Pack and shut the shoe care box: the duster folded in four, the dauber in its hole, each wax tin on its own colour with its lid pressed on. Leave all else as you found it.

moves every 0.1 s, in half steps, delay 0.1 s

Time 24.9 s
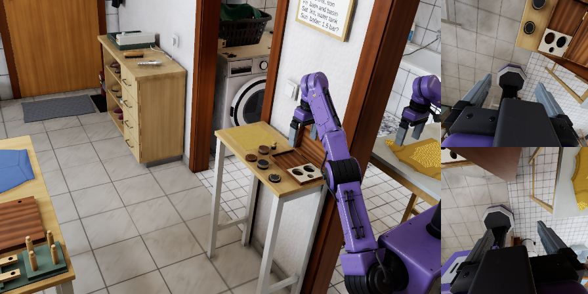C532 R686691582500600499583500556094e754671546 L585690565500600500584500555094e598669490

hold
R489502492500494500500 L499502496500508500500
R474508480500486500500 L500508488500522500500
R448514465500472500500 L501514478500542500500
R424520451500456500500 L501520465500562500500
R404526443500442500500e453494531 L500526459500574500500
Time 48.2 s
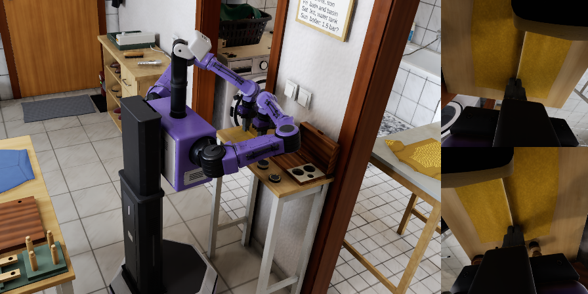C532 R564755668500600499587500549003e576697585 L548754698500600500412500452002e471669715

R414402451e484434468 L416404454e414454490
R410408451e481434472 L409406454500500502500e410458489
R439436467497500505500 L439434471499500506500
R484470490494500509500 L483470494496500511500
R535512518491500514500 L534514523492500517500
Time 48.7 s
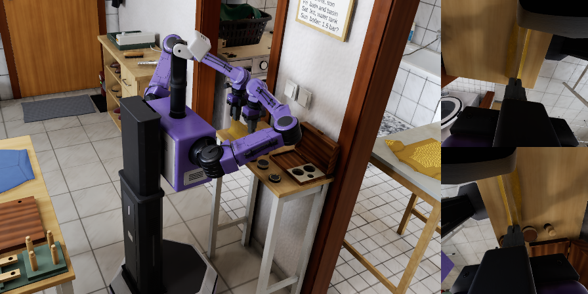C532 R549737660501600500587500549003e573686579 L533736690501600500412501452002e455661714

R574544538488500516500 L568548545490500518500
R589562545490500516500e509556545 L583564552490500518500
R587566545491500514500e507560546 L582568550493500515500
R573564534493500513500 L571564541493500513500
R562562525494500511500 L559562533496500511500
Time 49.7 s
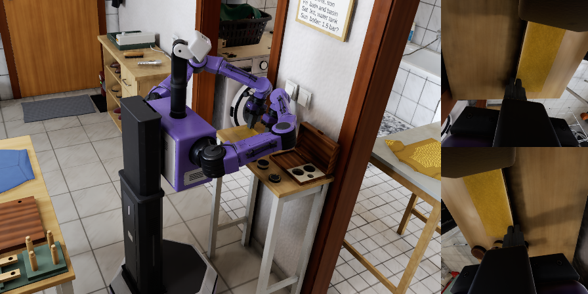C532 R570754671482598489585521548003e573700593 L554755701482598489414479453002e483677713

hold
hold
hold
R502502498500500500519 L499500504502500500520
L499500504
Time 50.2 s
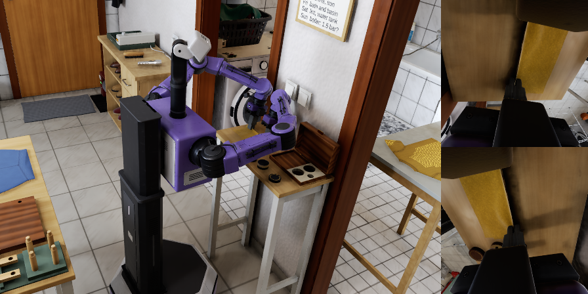C532 R571755671482598489585521548003e573701593 L554755702482598489414479453002e484678713

hold
hold
R505492503500502498500 L505490503
R514480511501506494500 L515472507
R512460513505518485500e495474495 L503446507497500495500
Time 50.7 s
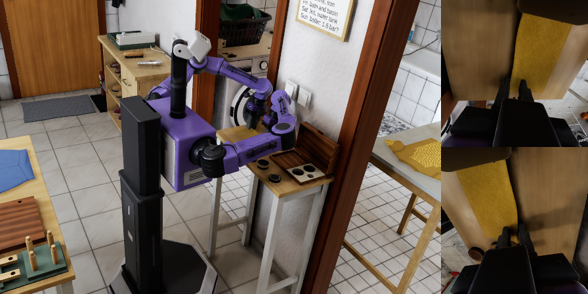C532 R571755671482598489585521548022e573701593 L554755702482598490414479453022e484678712

R496438507510538471500e497452475 L474422505492500490500
R477430503511558468500e494436468 L436410511485498483500e394460547
R460440506510574473500e484432478 L409412524477496473500e353472569
R452460513506584483500e476438497 L395422535472496468540e324496580
R451478518502590492500e471446510 L389430540469496465540
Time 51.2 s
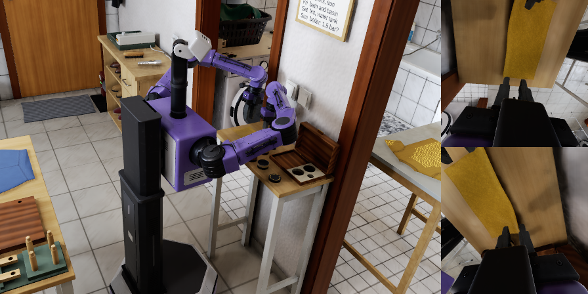C532 R570744673497600498598504522022e572691590 L548741705491598483413484453022e470672718

R455488519500592498506e470452518 L389432540469496463540
R457490518500594500500e467454520 L388430538469496463533
R456490515500594500500e465456519 L397436534472496468500
R454492515500594500500e463458521 L413448527475498472500
R454498517500592500500e461460520 L441466518481498482500
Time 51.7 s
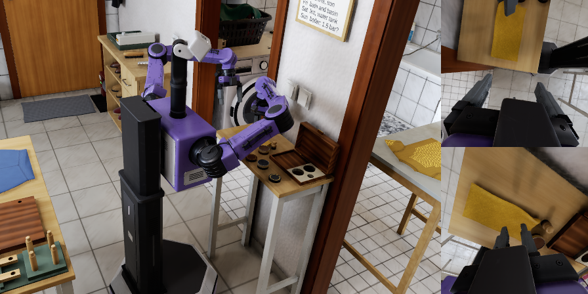C532 R559741677500600499588500452028e564679594 L524725714519590462412498452094e427683731

R455506519500590500500e460464524 L467484510
R464518517500576500500e468476524 L487494503
R477534512500550500500
R490538508
R497528504502508500500
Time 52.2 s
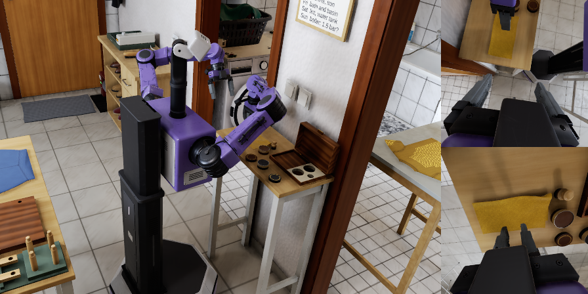C532 R552744681500600499551499414028e558675598 L518722715525586456412501452094e422688732

R500514502
hold
R500500500500500500500
hold
R500500500
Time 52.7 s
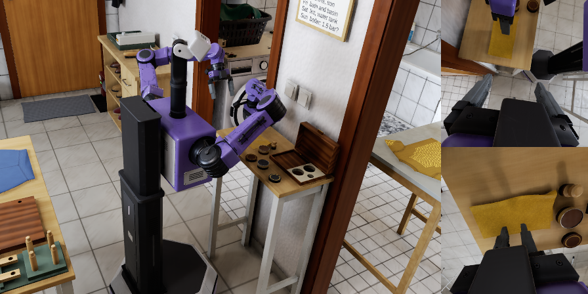C532 R551747681500600500549500413028e559675599 L518722715525586456412500452094e422688732

hold
hold
R502516500
R506532501
R505546503
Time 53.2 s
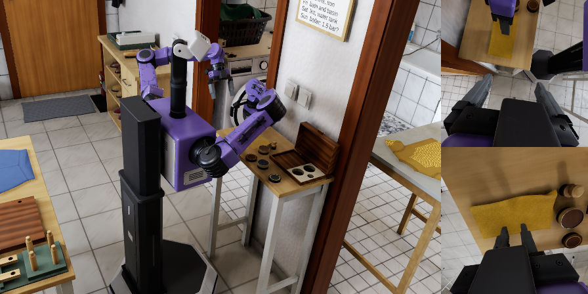C532 R552749681500600499549500413028e559676599 L518722715525587456412500452094e422688732

R505550503
R502544502e511522508
R500534500
R498520500
hold
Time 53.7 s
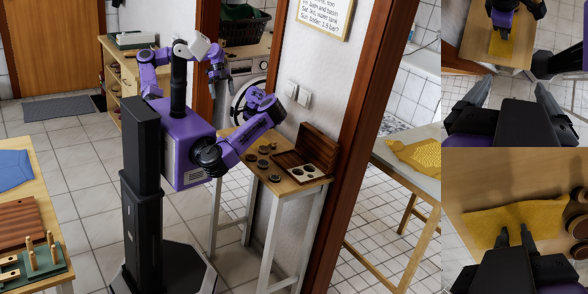C532 R552757682500600499549500413028e560679601 L518722715525587456412500452094e422688732

hold
hold
R500504500500500500490
R500504500500500500490
R500504500500500500490
R500504500500500500491
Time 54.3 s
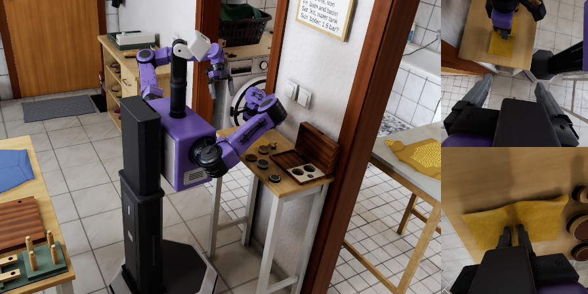C532 R552757682500600500549500413009e561680601 L518722715525587456412500452094e422688732

hold
R500504498500500500495
hold
hold
hold
hold
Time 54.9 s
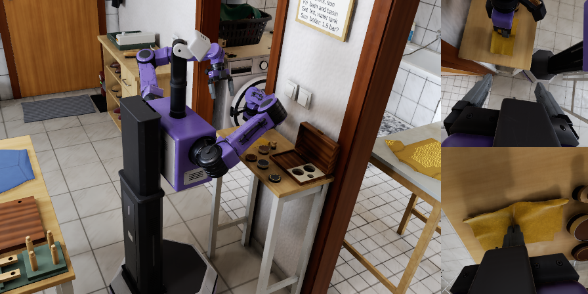C532 R552757682500600500549500413002e561680600 L518722715525586456412500452094e422688732

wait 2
R500482500
R500462500
R500446500
R498444498
R498460498
hold
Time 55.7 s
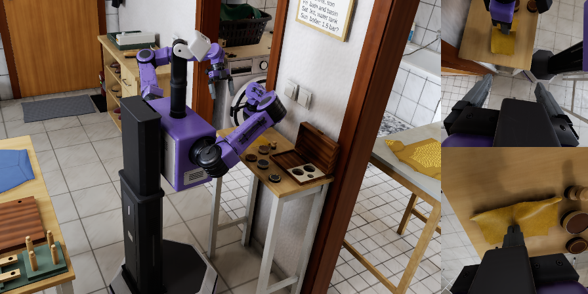C532 R552749682500600500549500413002e559676599 L518722715525586456412500452094e422688732

hold
hold
hold
R500514498e508512500
R501528496
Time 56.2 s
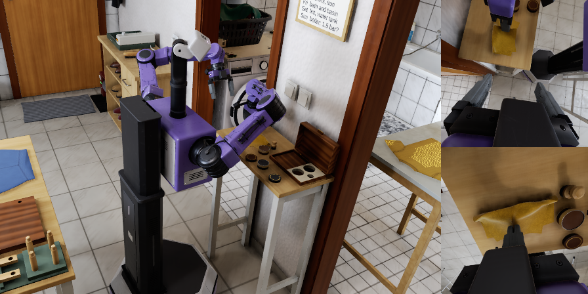C532 R552748681500600500549500413002e559676599 L518722715525586456412500452094e422688732

R503540495
R504542493
R503538496
R500530498
R500520500
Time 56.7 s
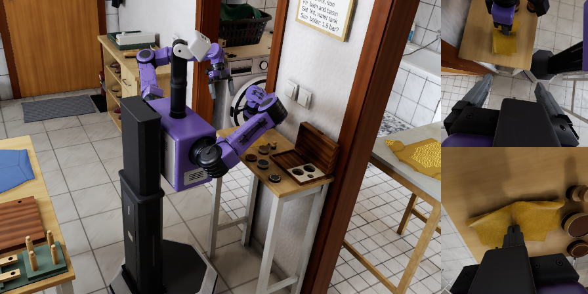C532 R553755681500600500549500413002e560678599 L518722715525586456412500452094e422688732

R500512500500500500540
R500504500500500500540
R500500500500500500539
hold
R500498500
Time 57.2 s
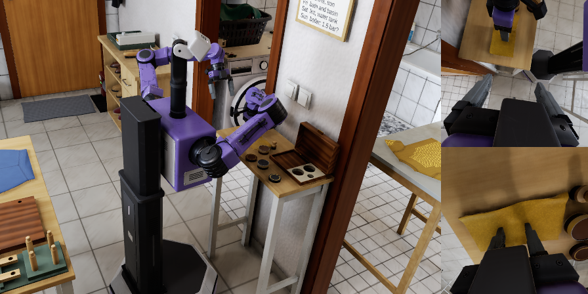C532 R552757681500600500549500413044e561679600 L518722715525587456412500452094e422688732

R502478500
R502458500
R500442500e494482491
R498442500
R498458500
hold
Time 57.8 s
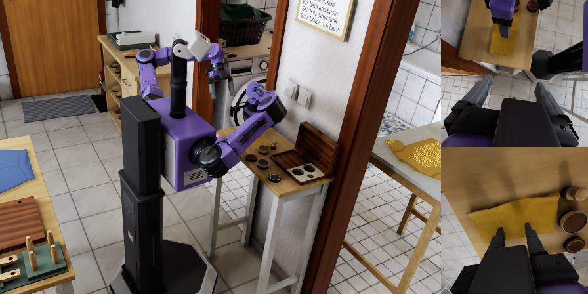C532 R553749681500600500549500413044e560676598 L518722715525586456412500452094e422688732

hold
hold
hold
R500516498500500500489
R501534496
R501550494
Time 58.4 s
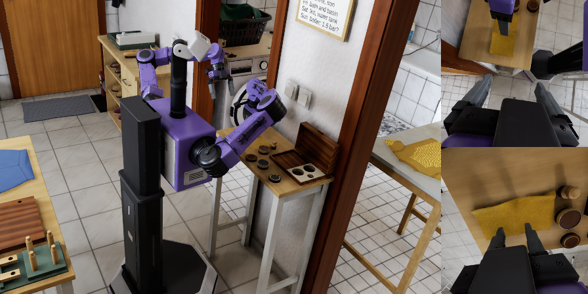C532 R552747681500600500549500413035e559676598 L518722715524586456412500452094e422688732

R499552496
R497546495e511520504
R496536497
R498520500
hold
